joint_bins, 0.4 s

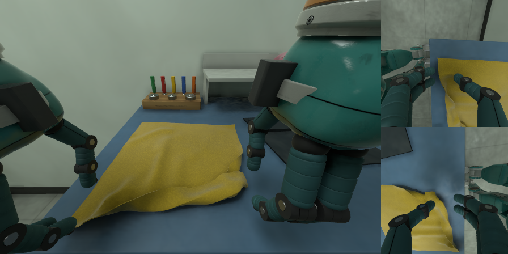R joints 88 53 -79 135 -100 82 105, 300 -91 916, 6 3 -100, -100 5 -6, 35, tips 0 -27 145, 12 25 147, -12 25 147. L joints 132 50 -134 140 -98 35 105, 284 142 903, 3 -4 -100, 100 -1 3, 35, tips 0 26 145, 12 -26 146, -12 -26 147. Torso joints 479. Base. Head 0 31. Camera 198 0 1056, 85 0 -52, 0 -100 0

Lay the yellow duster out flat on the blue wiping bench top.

135 132 137 124 151 131 121 73 128 128 128 128 128 128 128 128 128 134 146 144 126 167 146 93 71 128 128 128 128 128 128 128 128 128 127 128 128 128 128 128
